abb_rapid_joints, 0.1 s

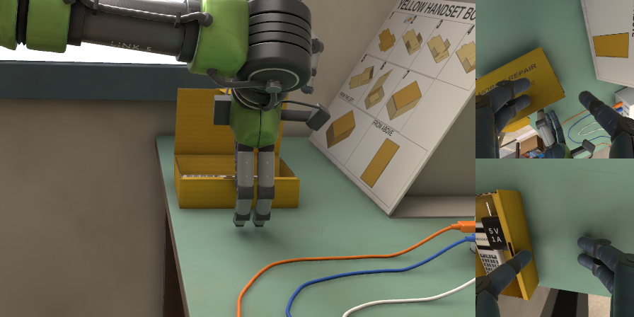R joints -3 -4 86 57 -82 86, 434 -75 31, 1 28 -96, -2 -96 -28, 56, tips 0 -37 145, 12 36 147, -12 36 146. L joints -10 -7 109 29 -54 156, 500 69 143, 13 -26 -96, 84 -48 24, 60, tips 0 39 146, 12 -38 147, -12 -38 147. Torso joints 743. Base. Camera 281 -893 293, 16 95 -25, 99 -16 4
T_ROB_R: MoveAbsJ [-2.6,-3.6,86.1,56.5,-82.4,85.8], vmax, fine, tool0;
T_ROB_R: g_MoveTo 56.3;
T_ROB_R: Set_thumb [0.0,-37.4,144.8];
T_ROB_R: Set_index [11.5,36.1,146.7];
T_ROB_R: Set_middle [-11.5,36.0,146.4];
T_ROB_L: MoveAbsJ [-10.2,-7.0,108.6,28.5,-53.8,156.1], vmax, fine, tool0;
T_ROB_L: g_MoveTo 59.9;
T_ROB_L: Set_thumb [0.0,39.1,145.8];
T_ROB_L: Set_index [11.5,-38.1,146.8];
T_ROB_L: Set_middle [-11.5,-37.6,147.1];
Set_torso [743.2];
Set_base [0.0,0.0,0.0];

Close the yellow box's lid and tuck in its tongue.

T_ROB_R: MoveAbsJ [-2.3,-3.4,85.7,57.2,-82.7,85.6], vmax, fine, tool0;
T_ROB_R: g_MoveTo 57.6;
T_ROB_R: Set_thumb [0.0,-38.4,145.8];
T_ROB_R: Set_middle [-11.5,35.6,146.4];
T_ROB_L: MoveAbsJ [-18.5,-8.6,107.7,23.6,-46.6,159.2], vmax, fine, tool0;
T_ROB_L: Set_thumb [0.0,38.8,145.8];
T_ROB_L: Set_index [11.5,-38.4,146.8];
T_ROB_L: Set_middle [-11.5,-37.8,147.2];
Set_base [0.1,0.0,0.0];
